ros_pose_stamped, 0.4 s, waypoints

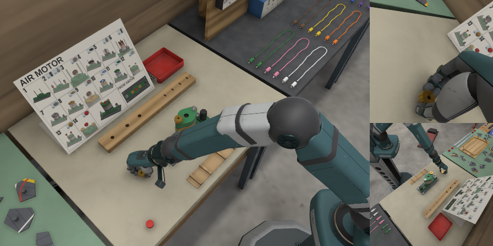R 643 -230 18, 2 -1 -100, 92 -39 3, 21, tips 15 28 125, 21 64 125, 4 63 126. Base. Camera 514 238 964, -2 -58 -82, -100 3 0
pose: {position: {x: 0.6426, y: -0.2302, z: 0.0183}, orientation: {x: 0.833, y: 0.553, z: 0.006, w: 0.011}}
gripper: {position: 0.0206}
thumb: {thumb_x: 0.0150, thumb_y: 0.0278, thumb_z: 0.1248}
index: {index_x: 0.0211, index_y: 0.0639, index_z: 0.1254}
middle: {middle_x: 0.0040, middle_y: 0.0628, middle_z: 0.1256}
base: {forward: 0.0000, left: 0.0000, turn_left: 0.000}

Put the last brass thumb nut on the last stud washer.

pose: {position: {x: 0.6420, y: -0.2314, z: 0.0310}, orientation: {x: 0.833, y: 0.553, z: 0.006, w: 0.011}}
gripper: {position: 0.0035}
thumb: {thumb_x: 0.0164, thumb_y: 0.0407, thumb_z: 0.1212}
index: {index_x: 0.0207, index_y: 0.0574, index_z: 0.1233}
middle: {middle_x: 0.0039, middle_y: 0.0586, middle_z: 0.1237}
